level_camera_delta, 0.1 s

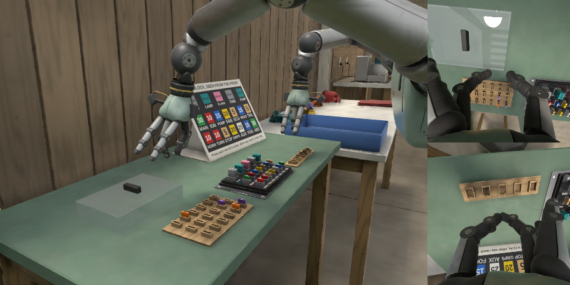R 305 269 1191, -6 99 -10, -52 -12 -84, 0, tips 0 -2 142, 23 87 141, 0 8 147, -23 78 145. L -108 237 811, -19 98 3, 52 8 85, 25, tips 0 23 145, 23 -102 129, 0 -21 147, -23 -101 131. Base. Camera 373, 0 26 97, 100 1 0

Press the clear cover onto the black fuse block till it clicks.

R500500500500500500500t500519489i500502498m500465477r500501500 L455506474500500501501t500500500i500500500m500500500r500499499 B500500500
